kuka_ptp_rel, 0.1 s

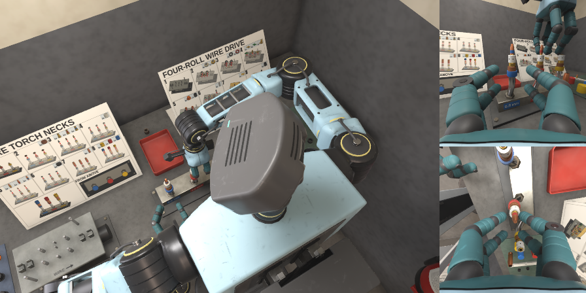R joints 84 17 -94 110 -97 87 -77, 349 18 176, 0 0 -100, 99 -16 0, 18, tips 18 -17 131, 19 17 131, -19 17 131, -19 -17 131. L joints 29 55 -121 111 -101 -92 -140, 290 151 120, 90 -38 22, -39 -92 0, 42, tips 19 29 131, 19 -30 132, -19 -29 131, -19 29 131. Torso joints 783. Base. Camera -88 165 1079, 45 -23 -86, -49 -87 -2

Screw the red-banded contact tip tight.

R: PTP_REL {A1 0.34, A2 -0.17, A3 -0.21, A4 -0.75, A5 0.35, A6 -0.29, A7 -9.99}
L: GRIP(41.9)
